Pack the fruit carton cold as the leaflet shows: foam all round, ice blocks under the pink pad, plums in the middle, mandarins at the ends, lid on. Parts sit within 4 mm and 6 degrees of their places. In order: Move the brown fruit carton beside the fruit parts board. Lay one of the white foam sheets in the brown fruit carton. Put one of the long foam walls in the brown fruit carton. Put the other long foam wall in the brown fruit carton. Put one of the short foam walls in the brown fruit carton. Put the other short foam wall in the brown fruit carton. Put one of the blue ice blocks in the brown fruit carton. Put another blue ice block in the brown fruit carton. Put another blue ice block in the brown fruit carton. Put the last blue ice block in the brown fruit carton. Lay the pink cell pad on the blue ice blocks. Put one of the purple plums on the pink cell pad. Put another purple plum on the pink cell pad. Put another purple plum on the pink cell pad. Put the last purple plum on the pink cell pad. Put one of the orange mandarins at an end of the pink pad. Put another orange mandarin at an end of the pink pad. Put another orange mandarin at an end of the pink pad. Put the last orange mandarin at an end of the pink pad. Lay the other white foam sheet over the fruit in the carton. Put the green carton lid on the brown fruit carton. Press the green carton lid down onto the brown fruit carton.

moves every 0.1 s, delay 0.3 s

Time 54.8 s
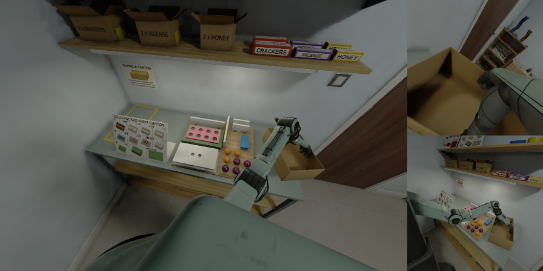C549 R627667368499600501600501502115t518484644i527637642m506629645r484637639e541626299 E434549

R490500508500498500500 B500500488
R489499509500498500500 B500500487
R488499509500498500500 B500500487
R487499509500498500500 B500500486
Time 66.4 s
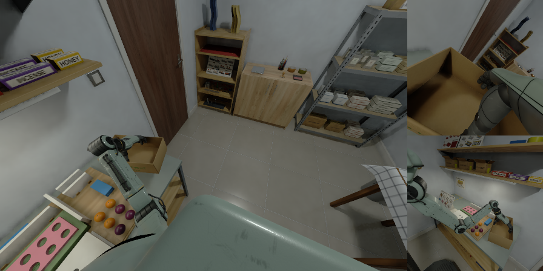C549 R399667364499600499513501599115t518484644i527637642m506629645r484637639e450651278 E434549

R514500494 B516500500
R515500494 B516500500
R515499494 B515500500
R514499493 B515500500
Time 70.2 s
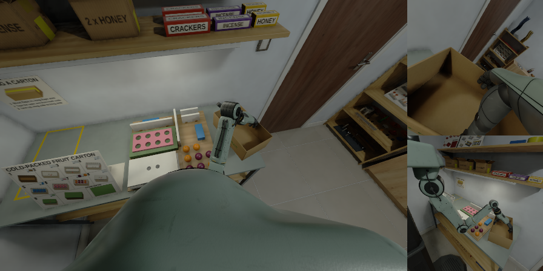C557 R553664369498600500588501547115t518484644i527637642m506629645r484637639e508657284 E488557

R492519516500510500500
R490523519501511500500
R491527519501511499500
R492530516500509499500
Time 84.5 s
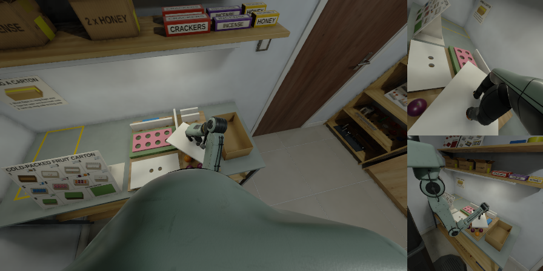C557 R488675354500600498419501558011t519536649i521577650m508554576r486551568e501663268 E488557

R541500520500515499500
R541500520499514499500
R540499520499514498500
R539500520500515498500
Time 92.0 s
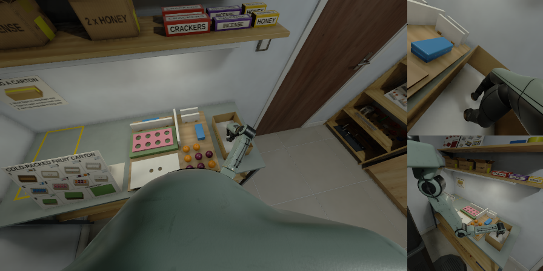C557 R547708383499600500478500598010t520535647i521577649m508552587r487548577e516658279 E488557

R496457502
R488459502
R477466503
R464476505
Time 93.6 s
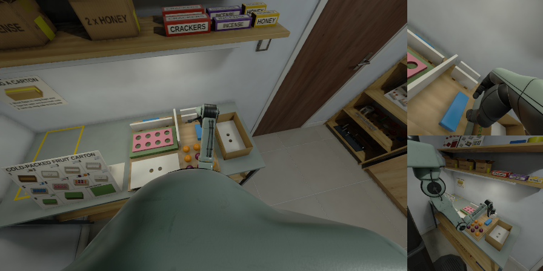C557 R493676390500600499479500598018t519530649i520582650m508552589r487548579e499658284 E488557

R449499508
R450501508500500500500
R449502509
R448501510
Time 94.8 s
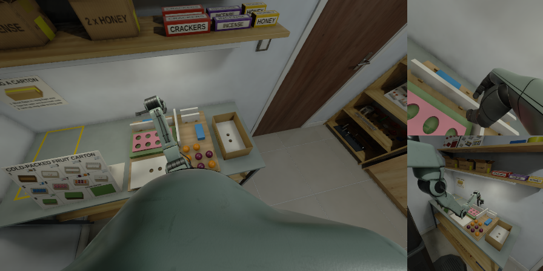C557 R425677403500600498479502598018t519530649i520582650m508552589r487548579e471646300 E488557

R478502507
R485501505
R491501502
hold
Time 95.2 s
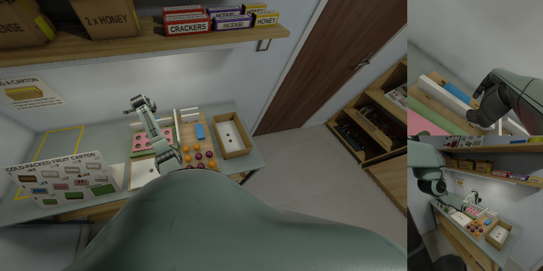C557 R408679407500600498479502598018t519530649i520582650m508552589r487548579e461638305 E488557

R500500500
hold
hold
hold
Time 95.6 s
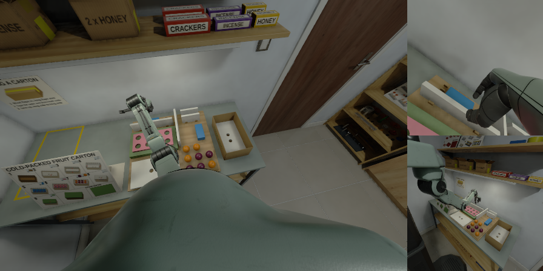C557 R403680408500600499479501598018t519530649i520582650m508552589r487548579e459636307 E488557

hold
Rt500496501i500505502m500501504r500500502
Rt500484503i500516503m499506527r500498515
Rt500471502i502531502m497533552r498512545
Rt501467499i506533498m496562552r497555563
Rt501472496m498563532r496575548
Ri505514497m501536509r499565519
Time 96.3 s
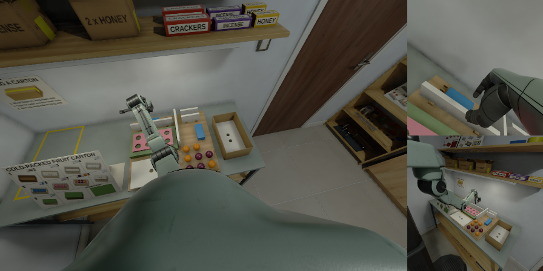C557 R403680408499600499479501598026t519525650i520588652m509553597r487547584e459636307 E488557

Rt500492498i502506499m501517500r501526501
Ri501503499m501508499r501511498
hold
Ri500501500m500503500
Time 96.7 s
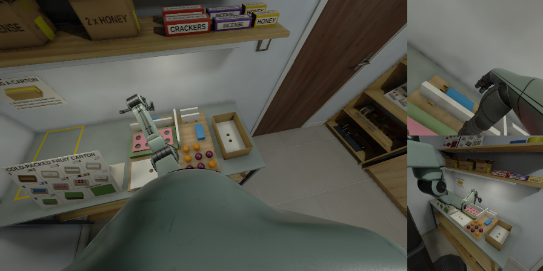C557 R403680408499600499479501598111t520490648i526622650m504618650r483616647e459636307 E488557

R500502500t500503501i500495501m500496500r500497500
R500507499t500505501i500492501m500494500r500495500
R500513499r500495500
R499520500t500504500i500495500m500494500r500495500
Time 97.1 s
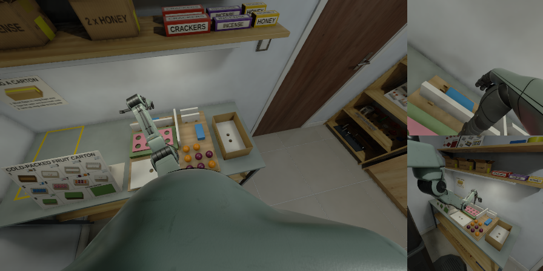C557 R403680408499600499479501598115t520487647i527625649m505625650r484626645e459636307 E488557

R499524501t500506500i500495500m500494500r500495500
R500525500i500495500m500494500r500495500
R500523499t500506500i500495500m500494500r500495500
R501517499t499506500i500495500m500495500r500495500
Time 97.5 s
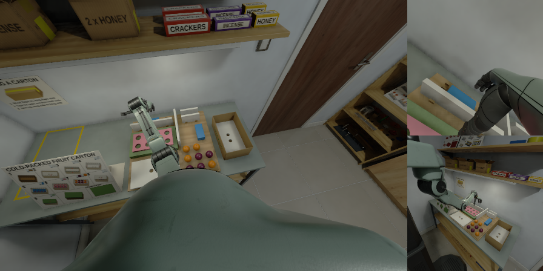C557 R403685408500600499479501598106t520492649i527616650m505619650r484620645e459636306 E488557

R501510500t499505500i500495500m500495500r500495500
Rt500505500i500495500m500495500r500495500
R500501500t500505500i500495500m500495500r500495500
Rt500505500i500495500m500495500r500495500
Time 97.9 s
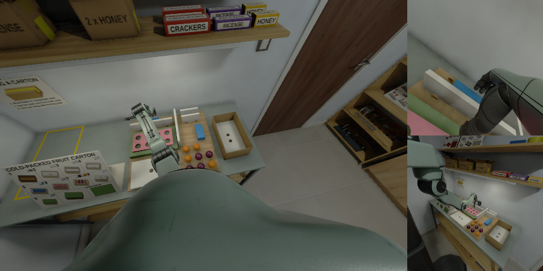C557 R403695408500600499479501598091t520500649i527610650m505611650r484614645e459637306 E488557

Rt500505500i500495500m500495500r500495500
Rt500505500i500495500m500495500r500495500
Rt500505500i500495500m500495500r500495500
Rt500505500i500495500m500495500r500495500
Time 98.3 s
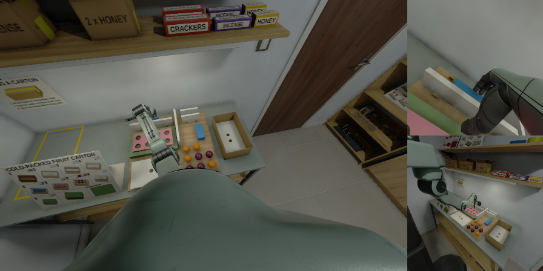C557 R403696408499600499479501598079t519506649i527603650m505605650r484607645e459637306 E488557

Rt500504500i500495500m500495500r500495500
Rt500504500i500495500m500495500r500495500
Rt500504500i500495500m500495500r500495500
Rt500504500i500495500m500495500r500495500
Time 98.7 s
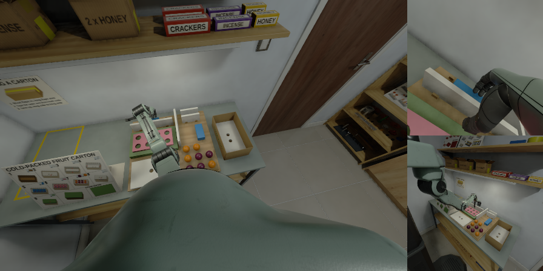C557 R403696408499600499479501598067t519512649i527597650m506599650r484601645e459637306 E488557

Rt500504500i500495500m500495500r500495500
Rt500504500i500495500m500495500r500495500
Rt500504500i500495500m500495500r500495500
Rt500504500i500495500m500495500r500495500
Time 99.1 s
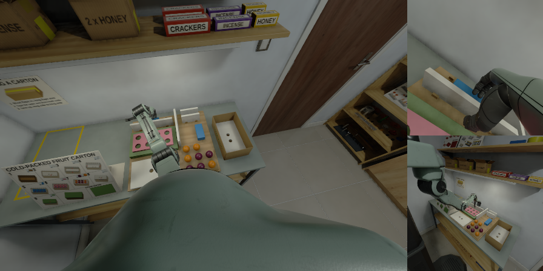C557 R403696408499600499479501598056t519516649i527591650m506593650r484595645e459637306 E488557

Rt500504500i500495500m500496500r500495500
Rt500505500i500495500m500496500r500495500
Rt500505500i500495500m500496500r500495500
Rt500505500i500495500m500496500r500495500
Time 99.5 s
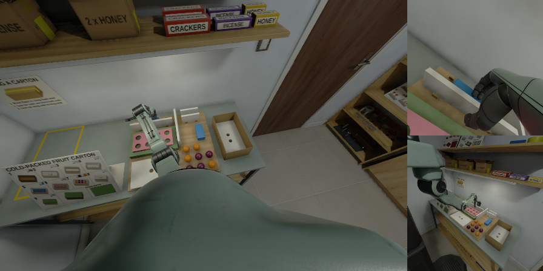C557 R403696408499600499479501598045t519521649i527585650m506586650r484589645e459637306 E488557

Rt500505500i500495500m499496500r500495500
Rt500505500i501495500m499496500r500495500
Rt500505500i501495500m500496500r500495500
Rt500505500i500495500m500495500r500495500
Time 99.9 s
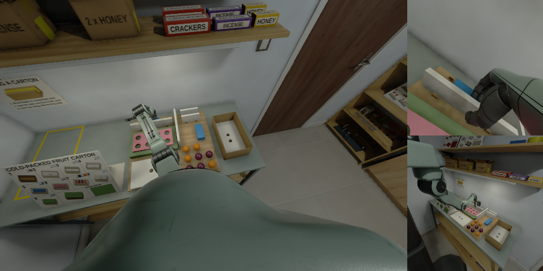C557 R403696408499600499479501598034t520527649i527579650m506581650r484583645e459637306 E488557

Rt500505500i500495500m500495500r500495500
Rt500505500i500494500m500495500r500495500
Rt500505500i500494500m500495500r500495500
Rt500505500i500494500m500495500r500495500
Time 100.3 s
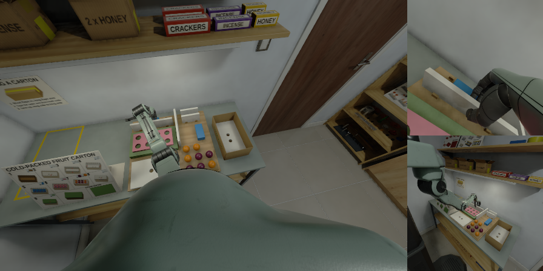C557 R403696408499600499479501598023t520532649i528572650m505576650r484576645e459637306 E488557

Rt499500500i500499499m500495500r500495500
Rm500495500r500495500
Rt500500499m500495500r500495500
Rt500506499i500497500m500500499r500494500
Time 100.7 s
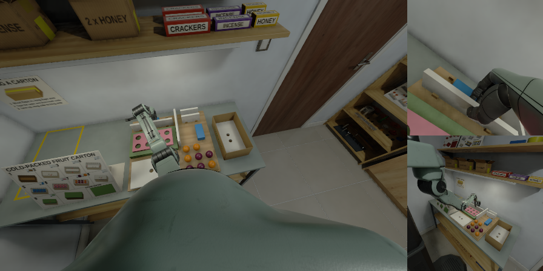C557 R403696408499600499479501598013t520536649i527568651m505570650r484570645e459637306 E488557

Rt501512497i499495499m500500499r500499500
Rt501517496i499492498m500499499r500498499
Rt501517496m500498499r500497499
R500499500i500492497m501497499r500497498
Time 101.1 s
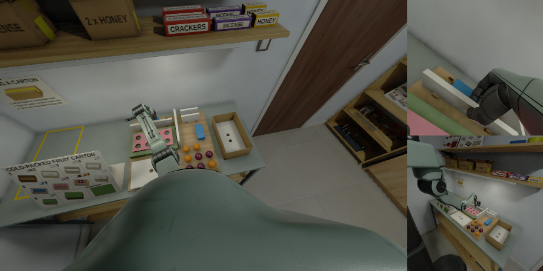C557 R403696408499600499479501598013t519534649i528567650m505566650r484565646e459637306 E488557

R500495500t501515496r500496498
R500490500
R500485500r501497499
R501483500
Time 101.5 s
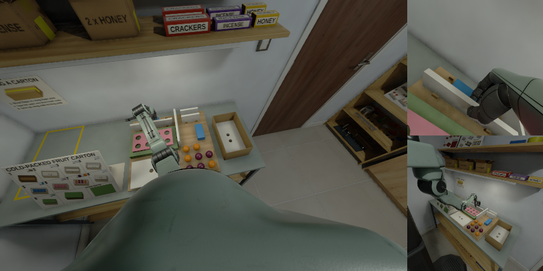C557 R403696408500600499479501598010t519537649i527566650m505567650r484566646e459637306 E488557

R502479499500501500500
R503474498500502500500
R506468496499503500500
R510464495499504500500
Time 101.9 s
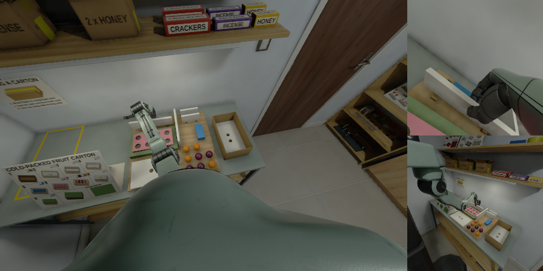C557 R403690408499600499479501598010t520537649i527567650m506567650r484565646e459637306 E488557

R520466494499506500500
R531472492499509500500
R540482491499512500500
R545491490498514499500
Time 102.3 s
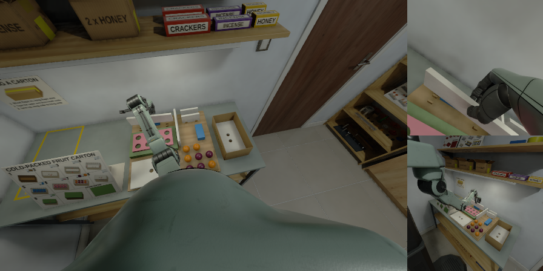C557 R406676406499600499483501599010t520537649i527567650m506567650r484565646e460638305 E488557

R548496489498515499500
R548497489498515500500
R550498490498515500500
R550499489498515499500
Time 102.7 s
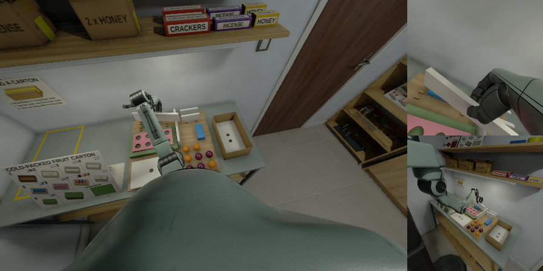C557 R422668402498600499500501600010t520537649i527567650m506567650r484565646e465643302 E488557

R549499489498515499500
R548499489498515499500
R547498490499515499500
R547499490499515500500
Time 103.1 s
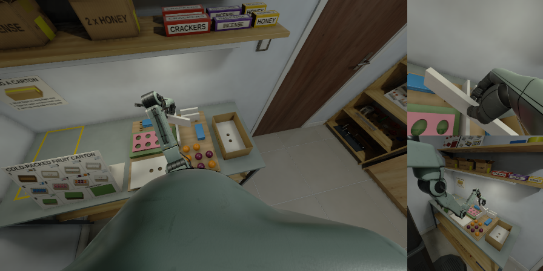C557 R444666397497600497523503597010t520537649i527567650m506567650r484565646e473648298 E488557

R548500491498515500500
R548501492498515499500
R548501492498516499500
R547500491499516500500
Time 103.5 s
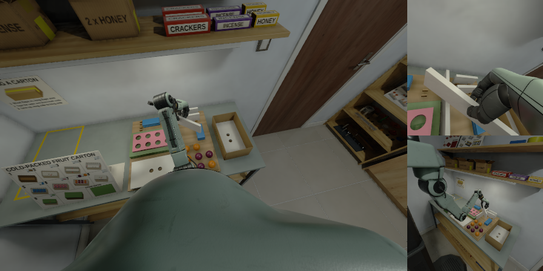C557 R465665392496600497544504590010t520537649i527567650m506567650r484565646e480652294 E488557

R547499492499515500500
R546499492499515500500
R545499494499516500500
R543501495499516500500
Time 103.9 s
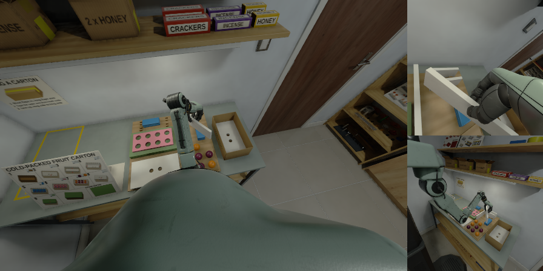C557 R485665388494600497564506577010t520537649i527567650m506567650r484565646e486653293 E488557

R542501495499515500500
R541500495499515499500
R540500495499515499500
R539501494499515500500
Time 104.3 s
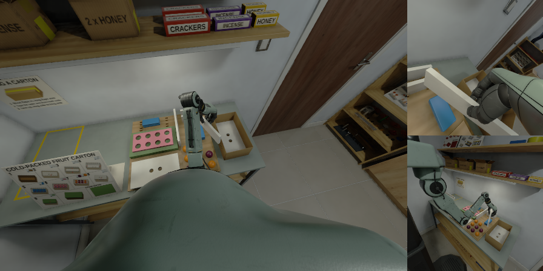C557 R505665385492600497580508559010t520538649i527567650m506567650r484565646e492653294 E488557

R538501494499514500500t500514496i499490496m499498499r500497499
R536501495500513500500
R528504497500510500500
R520509498499507500500
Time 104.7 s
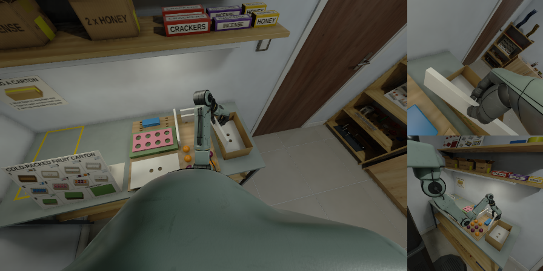C557 R523665383491600498591509539010t520538649i527567650m506567650r484565646e498652296 E488557

R510510499500504499500
R503510500
R500506500
hold
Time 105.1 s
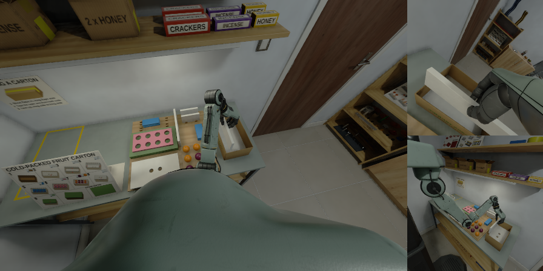C557 R536667381490599498596510524010t520537649i527567650m505567649r484565646e503651297 E488557

hold
R500500499500499500500
R499499499500498499500
R500499499501497498500
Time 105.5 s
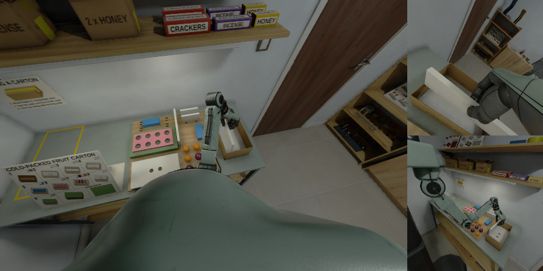C557 R537670381491600499597509523010t520537649i527567650m505567649r484565646e503652296 E488557

R500499499501497499500
R500500499501498499500
R500500500501498499500
R500500500
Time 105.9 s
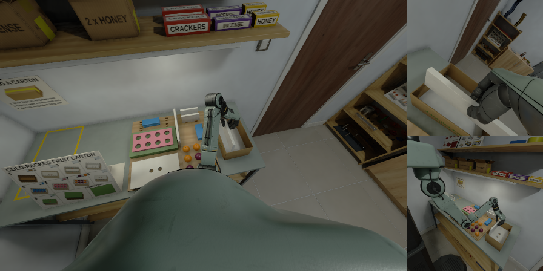C557 R537670380492600499596507527010t520537649i527567650m505567649r484565646e503653295 E488557

Rt499513496m501499499r500497499
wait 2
R500502500
R500503500
R500504500
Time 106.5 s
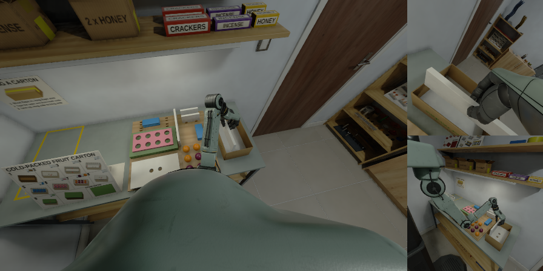C557 R537670380493600500595506529010t519537649i527566650m505567649r484565646e502653293 E488557

R500505501
R500505501
R500504500
R500502500500500499500
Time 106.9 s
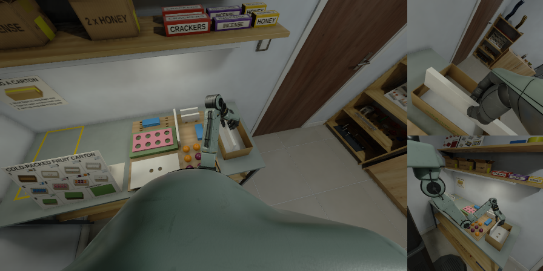C557 R537671380493600500596506529010t519537649i527566650m505567649r483564646e502654293 E488557

hold
hold
R500505500m500499500r501496498
R500510500
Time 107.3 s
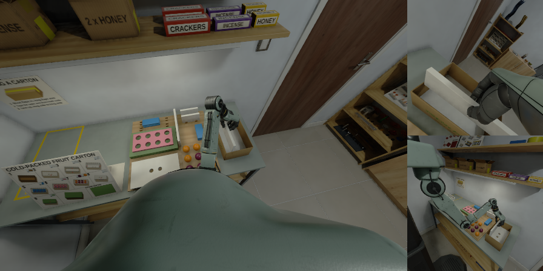C557 R537673381494600500596506529010t519537649i527566650m505567649r483564646e502654292 E488557

R500515500
R500518500
R499520500
R499519500500500500500
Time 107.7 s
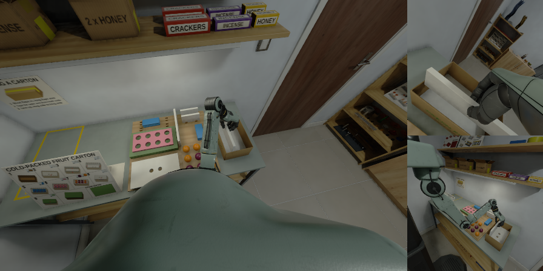C557 R537675381494600500596506529010t519537649i527566650m505567649r484564645e502654292 E488557

R499518500
R499518500
R499518499500500500500
R500517499
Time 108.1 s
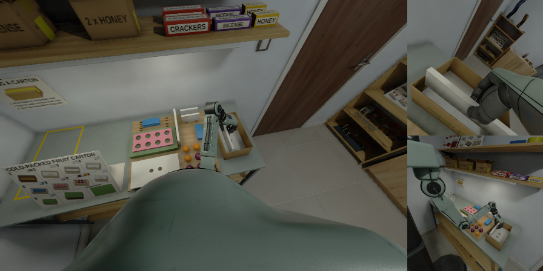C557 R537683381494600500596506529010t519537649i527566650m505567649r484564645e502656289 E488557

R500512500
R500508500
R500506500500500500500
R500505500
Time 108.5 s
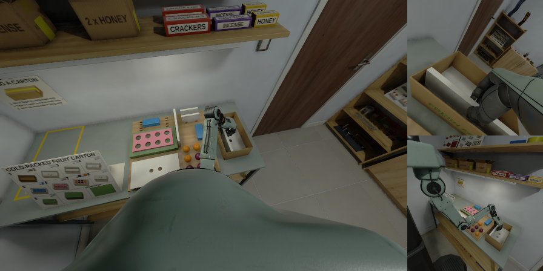C557 R536691381494600499596506529010t519537649i527566650m505567649r484564645e501657287 E488557

hold
hold
hold
Rt499507498i500495498m499500500r500499499
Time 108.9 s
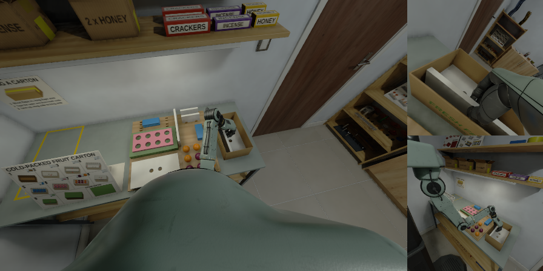C557 R536694381494600499596506529010t519537649i527566650m505567649r484564645e501657286 E488557

Rt499500500i500499500m500499500r500499500
Rt500499500i500501500m500501500r500501500
Ri500501500
Rt500500499i500501500m500502500r500502500
Rt500499500i500501500m500502500
Rt500495500i500505500m500506500r500505500
Rt500494500i500511499m500509500r500510500
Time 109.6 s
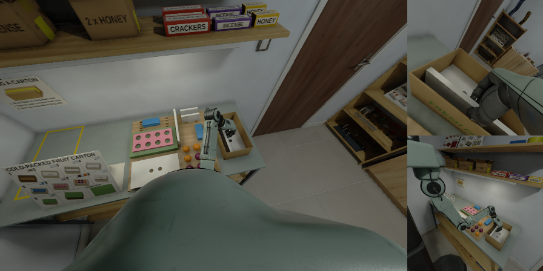C557 R536694381494600499596506529013t519535649i527568650m505567649r484565645e501657286 E488557

Ri500509500r500510500
Ri500505500r500508500
hold
hold
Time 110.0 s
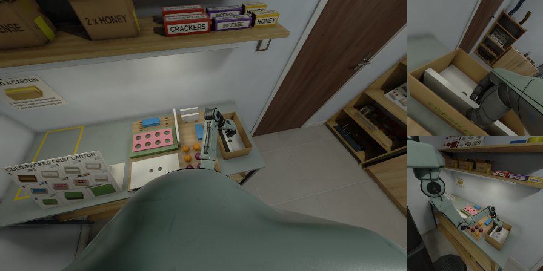C557 R536694381494600499596506529025t519531649i527575650m505575649r484573645e501657286 E488557

Rt501500500
hold
R500499499t500501500
R500496499
R500494500
R500494501t500502500
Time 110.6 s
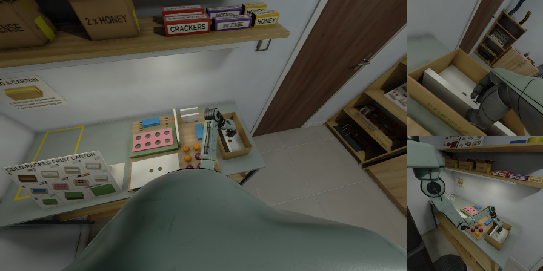C557 R536694381494600499596506529028t520530648i527578650m505577649r484578645e501657286 E488557

R500493501t500503500
R501490500t500503500
R501487500t500503500
R500484500
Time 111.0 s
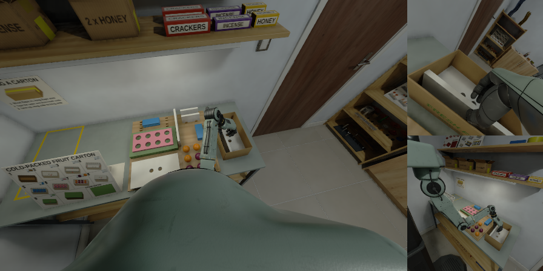C557 R537692381494600499596506529027t520531648i527578650m505577649r484578645e501657286 E488557

R499485500
R500489500
R500494500
hold
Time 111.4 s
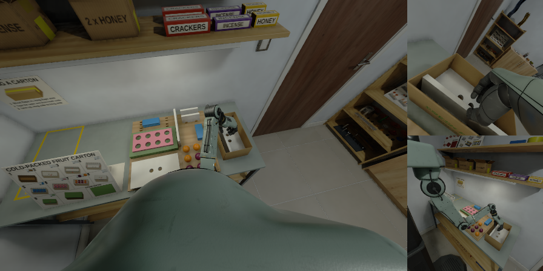C557 R537687381494600500596506529024t520535648i527578650m505577649r484578645e501656288 E488557

hold
hold
hold
hold
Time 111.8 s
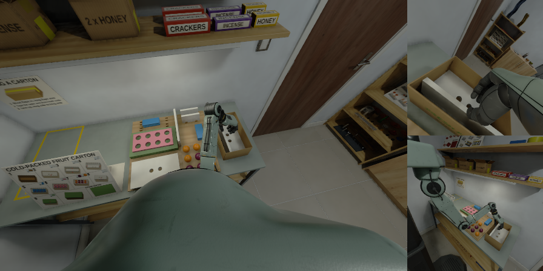C557 R537684381494600499596506529023t520535648i527578650m505577649r484578645e502656289 E488557

hold
R497499500t499498500i500501500m500502500r500502500
R493499500500501499500t499495500i500505500m500506500r500505500
R491500500500502498500t500491500i500508500m500509500r500508500
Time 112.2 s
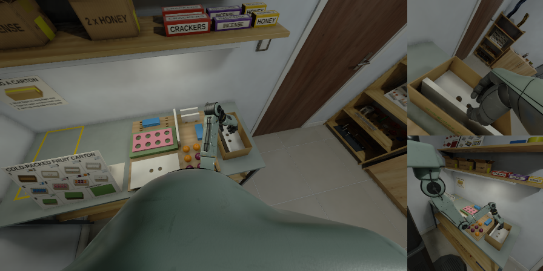C557 R537684381494600499596506529023t520535648i527578650m505577649r484578645e502656289 E488557

R490500500t500489500i500511500m500510500r500510500
R490500500501501499500t500489500i500511500m500511500r500511500
R491500500501502499500t500489500i500511500m500511500r500511500
R491499499500502499500t500489500i500511500m500511500r500511500
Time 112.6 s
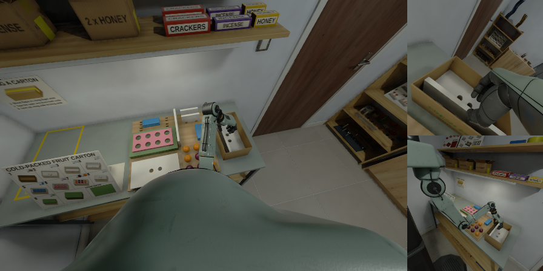C557 R534684381495600500596505527033t519530648i527582650m505583649r484583645e500656289 E488557

R490499500500502499500t500488500i500511500m500511500r500511500
R490499500501502498500t500489500i500510500m500510500r500510500
R492499500
R495500500
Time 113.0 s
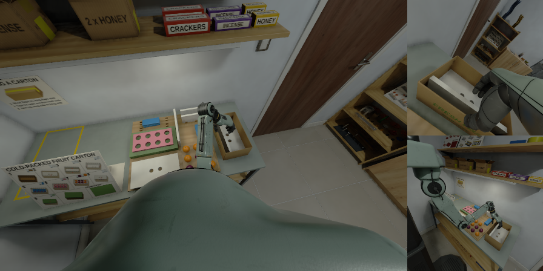C557 R530683381497600500597503525060t519517649i527596650m505597650r484597645e498656289 E488557

R499500500
hold
hold
R500505500
